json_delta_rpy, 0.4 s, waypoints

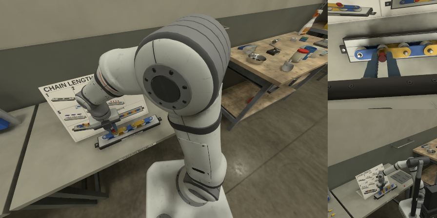R 303 374 936, 0 1 -100, 38 -93 -1, 16. Base. Camera 0 144 1434, 64 -5 -77, -8 -100 0

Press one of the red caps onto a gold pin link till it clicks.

{"arm": {"position": {"x": -1.0, "y": -0.1, "z": -9.0}, "grip": 0.08}}
